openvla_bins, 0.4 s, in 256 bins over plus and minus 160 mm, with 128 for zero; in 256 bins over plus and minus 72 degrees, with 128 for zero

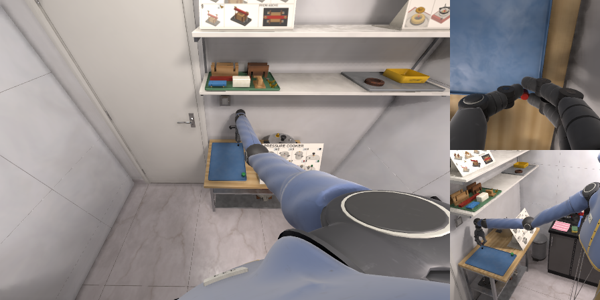R 119 -89 1336, 0 70 71, 0 -71 70, 0, tips 0 -14 175, 15 3 175, -15 14 178. Base. Head -26 44. Camera 950, 0 -71 -70

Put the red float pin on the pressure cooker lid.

156 117 94 129 151 150 0 128 128 128 128 128 128 128 128 128 128 128 128 128 128
